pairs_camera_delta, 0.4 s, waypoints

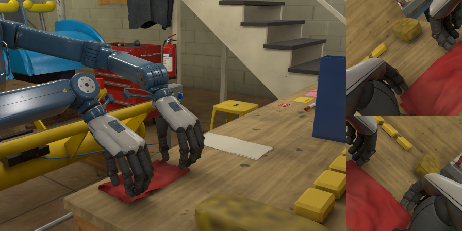R -123 183 978, 1 96 28, 88 13 -45, 60, tips 21 26 176, 30 107 178, 6 107 178, -17 108 173, -39 110 155. L 5 137 1139, 1 96 26, -68 -19 71, 60, tips 21 -26 177, 30 -107 178, 6 -107 178, -18 -108 173, -39 -111 155. Camera 1345, -1 -96 -28

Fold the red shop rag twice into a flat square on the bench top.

R: position x=+0 y=+5 z=+1 grip=-1 thumb thumb_x=+0 thumb_y=+0 thumb_z=+0 index index_x=+0 index_y=-1 index_z=+0 little little_x=+0 little_y=+0 little_z=+0 | L: position x=+1 y=+4 z=+0 grip=-1 thumb thumb_x=+0 thumb_y=+0 thumb_z=+0 index index_x=+1 index_y=+0 index_z=+0 middle middle_x=-1 middle_y=+0 middle_z=+0 ring ring_x=+0 ring_y=+0 ring_z=+0 little little_x=+0 little_y=+0 little_z=+0
